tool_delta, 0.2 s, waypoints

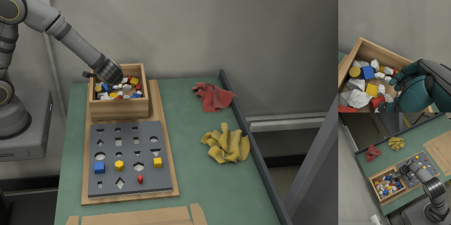R -171 763 969, -18 97 18, 28 -13 95, 33, tips 13 17 104, 18 62 105, 3 62 105. Base. Camera 897, 3 67 74, 100 -5 0

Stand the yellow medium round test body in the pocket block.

R531521514496512478501t500500500i500500500m500500500
